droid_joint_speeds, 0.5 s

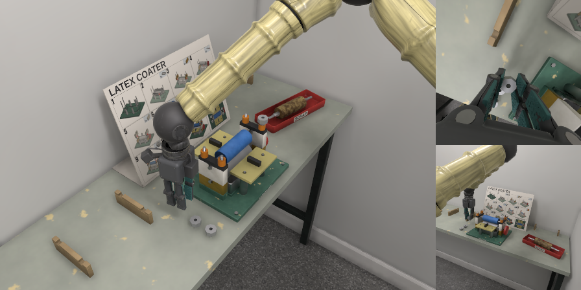R joints 124 30 37 100 -62 -55 51, 768 -191 77, 1 0 -100, -7 -100 0, 24. Torso joints 604. Base. Camera 432 397 792, 29 -72 -63, -93 -37 0

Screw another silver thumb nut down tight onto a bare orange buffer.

[0.14, 0.29, 0.29, 0.02, -0.05, -0.47, -1.76, 1.00, -0.001, 0.000, 0.000, 0.000]
